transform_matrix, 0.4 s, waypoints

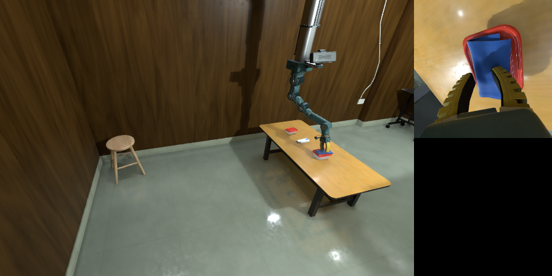R 499 42 81, 34 -4 -94, -93 13 -35, 39. Base. Camera 1582 -1563 1212, -79 30 -53, 36 93 0
matrix: -0.134 -0.930 0.343 0.499 -0.991 0.126 -0.045 0.042 -0.002 -0.346 -0.938 0.081; gripper: 0.039
base: 0.000 0.000 0.000

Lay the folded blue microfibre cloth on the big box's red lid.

matrix: -0.135 -0.929 0.343 0.494 -0.991 0.127 -0.045 0.042 -0.002 -0.346 -0.938 0.093; gripper: 0.044
